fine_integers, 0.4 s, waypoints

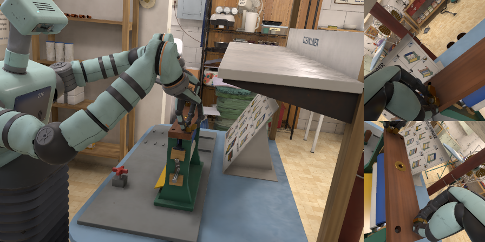R 652 -116 245, 0 1 -100, 72 69 1, 3, tips 12 30 104, 17 39 104, 3 52 105. L 621 134 246, 0 0 -100, -98 -20 0, 3, tips 14 -24 103, 19 -46 107, 4 -32 103. Base. Camera 745 -881 504, -13 94 -30, 98 16 8
65194,-11580,24533,-12343,-28885,-94,317,1225,2980,10380,1705,3919,10376,296,5195,10469,62120,13405,24609,-24337,19817,-12,283,1377,-2401,10317,1898,-4638,10672,395,-3250,10260,0,0,0

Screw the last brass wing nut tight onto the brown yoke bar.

65490,-11567,24652,-19310,-24771,-55,0,1628,5321,9336,1605,2619,9776,396,4295,10069,62041,13345,24551,-18406,25475,135,0,1540,-4064,9728,1464,-1979,9377,390,-3127,10166,-6,0,2
